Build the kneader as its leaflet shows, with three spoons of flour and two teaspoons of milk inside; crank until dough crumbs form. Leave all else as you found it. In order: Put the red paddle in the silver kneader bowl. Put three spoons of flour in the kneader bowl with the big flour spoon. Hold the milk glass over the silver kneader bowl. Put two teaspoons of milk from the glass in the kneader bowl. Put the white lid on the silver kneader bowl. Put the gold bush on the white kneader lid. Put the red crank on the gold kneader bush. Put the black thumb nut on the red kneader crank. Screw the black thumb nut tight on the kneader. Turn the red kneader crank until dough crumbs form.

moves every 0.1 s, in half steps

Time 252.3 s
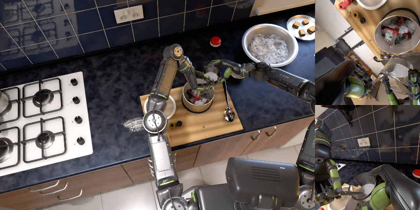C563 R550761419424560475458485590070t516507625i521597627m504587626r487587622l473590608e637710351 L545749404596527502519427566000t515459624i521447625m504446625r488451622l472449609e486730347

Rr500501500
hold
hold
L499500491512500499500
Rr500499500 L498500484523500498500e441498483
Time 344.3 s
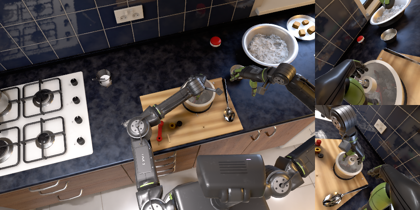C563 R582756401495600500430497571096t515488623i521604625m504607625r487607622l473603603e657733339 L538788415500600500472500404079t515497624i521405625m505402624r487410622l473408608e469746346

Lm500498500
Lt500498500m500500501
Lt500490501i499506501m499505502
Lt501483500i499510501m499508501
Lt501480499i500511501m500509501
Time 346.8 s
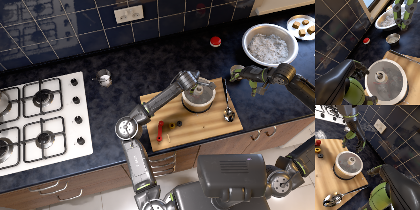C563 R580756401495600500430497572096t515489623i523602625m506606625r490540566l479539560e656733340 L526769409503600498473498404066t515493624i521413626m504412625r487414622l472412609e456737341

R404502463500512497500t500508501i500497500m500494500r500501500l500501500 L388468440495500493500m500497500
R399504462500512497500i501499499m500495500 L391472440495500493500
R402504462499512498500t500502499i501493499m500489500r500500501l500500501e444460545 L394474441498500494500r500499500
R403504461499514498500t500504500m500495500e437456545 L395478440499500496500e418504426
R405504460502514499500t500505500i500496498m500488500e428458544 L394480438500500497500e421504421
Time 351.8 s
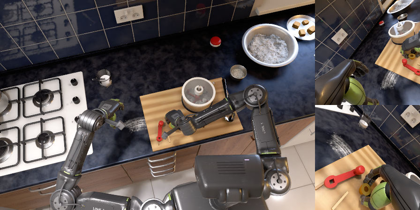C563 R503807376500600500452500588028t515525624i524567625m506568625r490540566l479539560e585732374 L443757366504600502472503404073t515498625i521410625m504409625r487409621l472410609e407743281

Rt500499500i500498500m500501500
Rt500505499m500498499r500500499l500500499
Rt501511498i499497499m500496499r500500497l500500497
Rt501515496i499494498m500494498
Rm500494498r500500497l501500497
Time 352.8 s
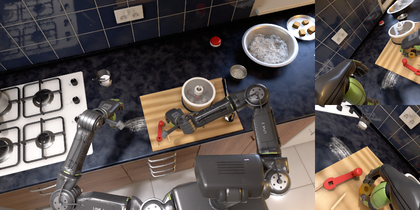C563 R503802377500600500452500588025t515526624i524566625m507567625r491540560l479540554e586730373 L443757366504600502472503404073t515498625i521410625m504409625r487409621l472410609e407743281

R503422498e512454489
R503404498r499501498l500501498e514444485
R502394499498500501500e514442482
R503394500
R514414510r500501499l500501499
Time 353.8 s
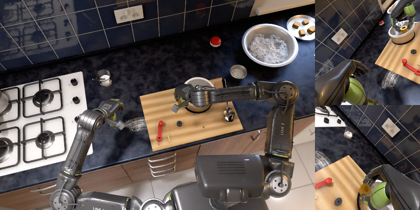C563 R516769391500600499452501588025t515527624i524566625m506566625r490543556l478542551e605716368 L444757366504600502472503404073t515498625i521410625m504409625r487409621l472410609e407743281

R569498579e558520495
R566498578
R565496577
R566498575
R551498557
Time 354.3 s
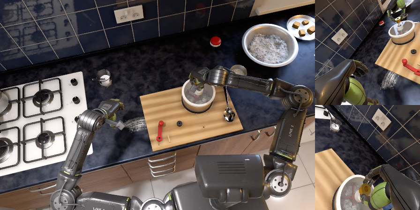C563 R534768413500600499452501588025t515527624i524566625m506566625r490543556l478542551e619722366 L443757366504600502472503404073t515498625i521410625m504409625r487409621l472410609e407743281

R525498524503502500500
hold
hold
hold
hold
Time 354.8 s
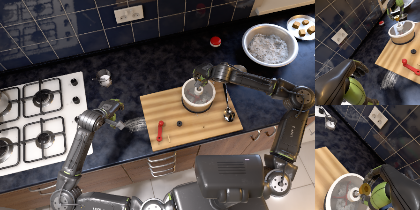C563 R537768416500600500452500588025t515527624i524566625m506566625r490543556l478542551e621723366 L443757366504600502472503404073t515498625i521410625m504409625r487409621l472410609e407743281

hold
hold
hold
R502502496
R503508493
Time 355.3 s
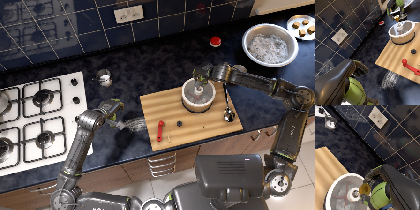C563 R537769416500600500452500588025t515527624i524566625m506566625r490543556l478542551e621723366 L444757366504600502472503404073t515498625i521410625m504409625r487409621l472410609e407743281

R503514493
R504518495
R504520495e500502500
R502520496
R500518497
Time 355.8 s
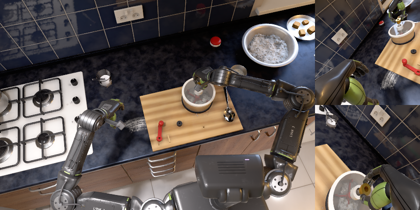C563 R537774415500600500452499588025t515527624i524566625m506566625r490543556l478542551e621724366 L444757366504600502472503404073t515498625i521410625m504409625r487409621l472410609e407743281

R500520497
R500522497
R502520499
R503518498
R503518498
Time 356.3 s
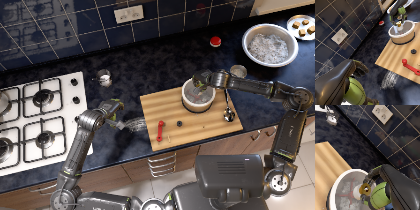C563 R537780415500600501452499588024t514527624i524566625m506567625r490543556l478542551e622727367 L444757366504600502472503404073t515498625i521410625m504409625r487409621l472410609e407743281

R503516498
hold
hold
hold
hold
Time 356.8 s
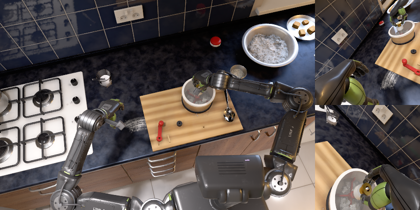C563 R537781415499600501452499588024t515527624i524566625m505566625r490543556l478542551e622728367 L444757366504600502472503404073t515498625i521410625m504409625r487409621l472410609e407743281

hold
Ri499494499
Rt500508498i499494499m500495499
hold
Rt500509498
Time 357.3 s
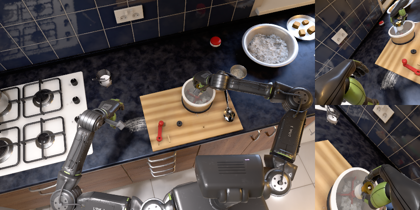C563 R537782415500600500452500588016t515532623i523562625m506563625r490543556l478542551e622728367 L444757366504600502472503404073t515498625i521410625m504409625r487409621l472410609e407743281

Ri499494499m500494498
hold
hold
R502492499t501511497
R502490499t501508498i500496499m500496499
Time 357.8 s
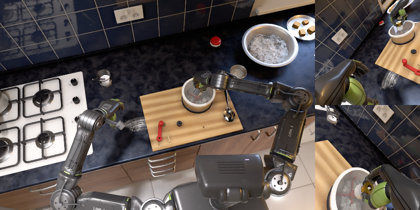C563 R537782415500600500452500588015t515532624i523562625m506562625r490543556l478542551e622728367 L444757366504600502472503404073t515498625i521410625m504409625r487409621l472410609e407743281

Rt500503499i500498499m500499499
R502496499t500499500i500501500m500501500
Rt500497500i499503500m500503500
Rt500495500i499505500m500505500
Rt500494500i500507500m500506500r500498504l500498504
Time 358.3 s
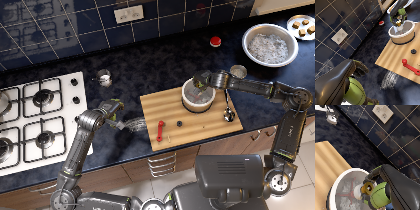C563 R537781415500600500452500588022t514528624i523565625m506566625r490543556l478542551e621728367 L444757366504600502472503404073t515498625i521410625m504409625r487409621l472410609e407743281

Rt501495500i501505500l500499503
Rt501496500m501502500r500498507l501498506
Rt501493500i500506500m501506500r500500504l500500503
Ri500506500m500506500r500500504l500500503
Rl500500502
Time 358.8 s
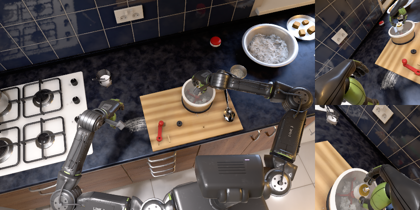C563 R537781415500600500452500588040t515519624i523574625m506574625r490541563l478540557e621728367 L444757366504600502472503404073t515498625i521410625m504409625r487409621l472410609e407743281

Ri500502500r500500502
hold
Rr500499501l501500501
Rr500499501
hold
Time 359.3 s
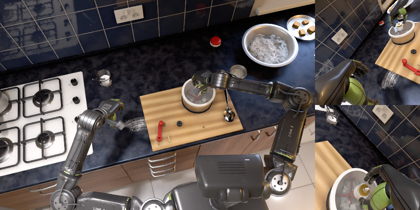C563 R537781415500600500452500588044t515517624i523576625m506576625r490540566l479540559e621728367 L444757366504600502472503404073t515498625i521410625m504409625r487409621l472410609e407743281

Rl500499501
R502494499
R502472499
R500448497500498500500
R498440494500496500500
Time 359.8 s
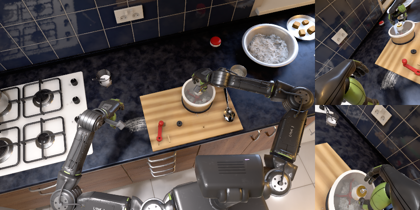C563 R537775415500600500452500588044t515517624i523576625m506576625r490540566l479539560e621726366 L444757366504600502472503404073t515498625i521410625m504409625r487409621l472410609e407743281

R492444489500492500500e494474495
R475464469500480503500t500505500i500498500m500498500r500500499l500501499e493482497
R458484449501466504500t500502500r500500501
R447498437499456506500t500504500r499500500
R444506432499450506500t500501500i500499500r500500501l500500501
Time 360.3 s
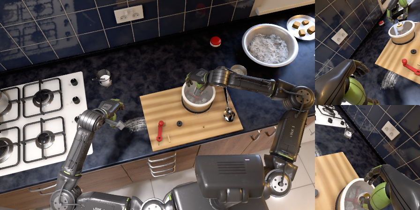C563 R527768405497600500432498574039t515520624i523574625m506574625r490540566l478540559e620723366 L444757366504600502472503404073t515498625i521410625m504409625r487409621l472410609e407743281

R442510429499448506500t500503500i500499500m500499500r500500499l501500500
R441512424499448506500t499501500i500498500m501498500r501500500l501499500
R441510424499450506500t500503500r500500499e468514513
R439508425499450506500t500500501r500500501e463514514
R444514432499454506500t500503500i500499500m500499500r499500500e459520515
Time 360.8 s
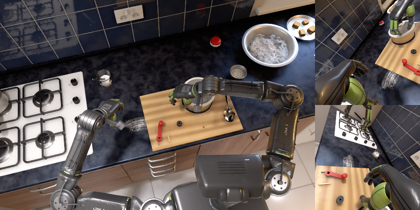C563 R510771386494600497406495533034t515523624i523572625m507572625r490540566l479539559e612728370 L444757366504600502472503404073t515498625i521410625m504409625r487409621l472410609e407743281

R449522438499458506500t500499500i500501500m500501500
R454532447499468506500t500504499i500498500m500498500
R460540455501478504500t500499500i500499500m500499500
R463554462500488503500
R464564467
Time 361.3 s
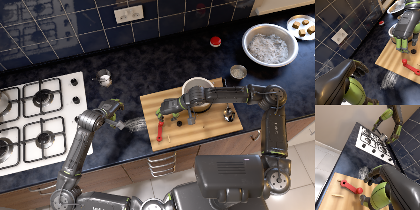C563 R496781372491599495401492506032t515524624i523571625m507571625r490540566l479539559e601735374 L443757366504600502472503404073t515498625i521410625m504409625r487409621l472410609e407743281

R465568471
R467564474e461522504
R482538486
R497510495
hold
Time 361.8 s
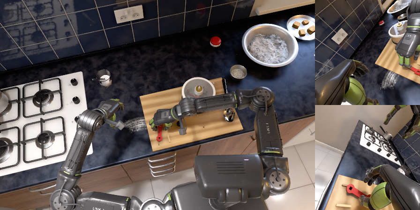C563 R489794367491599495401492507033t515523624i523571625m507571625r490540566l479539559e593740375 L443757366504600502472503404073t515498625i521410625m504409625r487409621l472410609e407743281

hold
hold
hold
R500520500498500501500
R496542501498500504500
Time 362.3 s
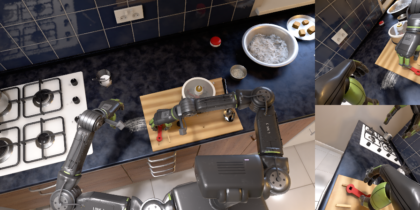C563 R489796367491599494401491507033t515523624i523571625m507571625r490540566l479539559e593742375 L443757366504600502472503404073t515498625i521410625m504409625r487409621l472410609e407743281

R497544500
R498534501
R499528498498500501500
R498524497
R499522498
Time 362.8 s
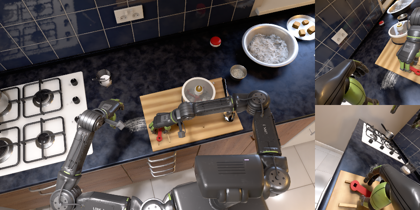C563 R487806368489599493401490507033t515523624i523571625m507571625r490540566l479539559e592748375 L444757366504600502472503404073t515498625i521410625m504409625r487409621l472410609e407743281

R500520497
R502512496
hold
hold
hold
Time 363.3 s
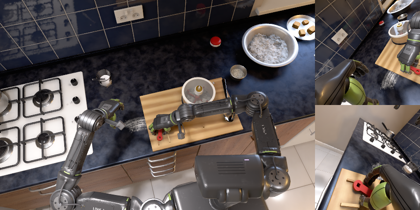C563 R487809367489599493401490507033t515523624i523571625m507571625r490540566l479539559e591750375 L443757366504600502472503404073t515498625i521410625m504409625r487409621l472410609e407743281

hold
hold
R503496500
hold
hold
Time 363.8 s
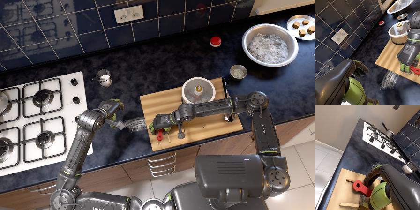C563 R487809368489599493401490507033t515523624i523571625m507571625r490540566l479539559e592750375 L444757366504600502472503404073t515498625i521410625m504409625r487409621l472410609e407743281

hold
Rt500501500i500499500m500498500
Rt500504500i500496500m500496500
hold
Rt500504500i500496500m500496500
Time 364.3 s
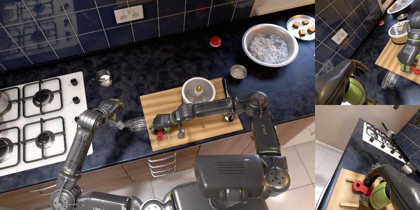C563 R487809368489599493401490507027t515526624i523568625m507567625r490540566l479539559e592750375 L443757366504600502472503404073t515498625i521410625m504409625r487409621l472410609e407743281

Rt500503500i500496500m500496500
Rt500503500i500496500m500496500
Rt500503500i500496500m500496500
Rt500503500i500496500m500496500
Rt500503500i500496500m500496500
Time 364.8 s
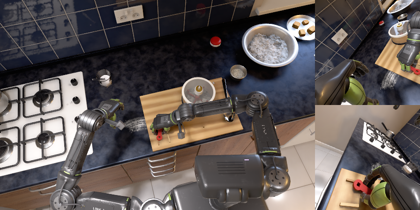C563 R487809368489599493401490507017t515530624i523562625m507562625r490540566l479539559e592750375 L443757366504600502472503404073t515498625i521410625m504409625r487409621l472410609e407743281

Rt500499500i500496500m500495500
Rt500504499i500499499m499499499
Rt501512497i499497499m499497498r500501498l500501498
Rt502519494i499495498m499495497r500500497l501500497
Ri499493498m500493497l501500497
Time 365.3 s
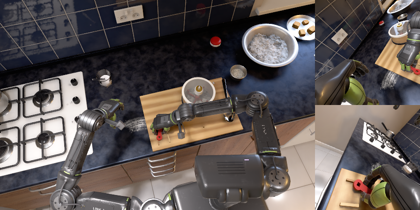C563 R487809368489599493401490507014t516532624i523561625m506560625r490540564l479539557e592750375 L443757366504600502472503404073t515498625i521410625m504409625r487409621l472410609e407743281

Rt501515495i499491497m500492497r500500497l501500497
Rr500500497
Rl500500498
Rr500501497l500500498
R502488499
